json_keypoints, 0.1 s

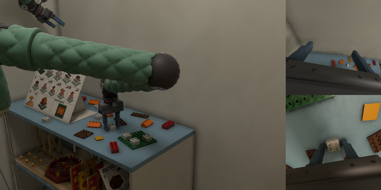R 578 -218 19, 0 0 -100, -97 22 0, 50. L 705 380 440, 75 -18 -64, -8 -98 18, 110. Base. Camera -312 -1281 643, 68 66 -32, 69 -72 -1
{"right": {"points": [578.0, -217.7, 138.8, 612.2, -225.6, 18.8, 543.6, -209.8, 18.8]}, "left": {"points": [614.9, 401.0, 516.2, 699.7, 315.9, 451.4, 710.2, 443.4, 428.2]}, "base": [0.0, 0.0, 0.000]}

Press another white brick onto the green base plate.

{"right": {"points": [577.9, -217.4, 138.4, 592.7, -220.8, 18.4, 563.0, -214.0, 18.4]}, "left": {"points": [615.1, 401.1, 516.1, 699.9, 316.0, 451.3, 710.4, 443.4, 428.0]}, "base": [0.1, 0.0, 0.000]}
